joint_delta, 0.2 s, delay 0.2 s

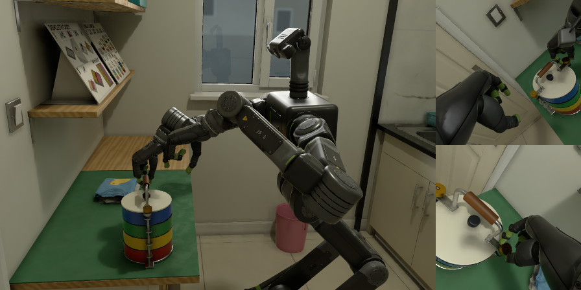R joints 75 2 -65 86 37 -90 54, 529 97 201, 0 0 -100, 97 26 0, 1, tips 1 35 125, 28 58 125, 7 45 70, -10 42 62, -22 41 56. L joints 62 78 -28 127 76 -77 34, 427 313 341, 21 -4 -98, -96 20 -21, 26, tips 15 -18 124, 15 -75 125, 6 -44 74, -10 -40 66, -21 -39 60. Torso joints 270. Base. Camera 432 1233 700, -11 -94 -31, -99 11 3

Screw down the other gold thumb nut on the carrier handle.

R500500500499500501500499t513506498i492494497m500500500l500500500 L500500500500500500500499t500500500i500499500m500500499l500500500
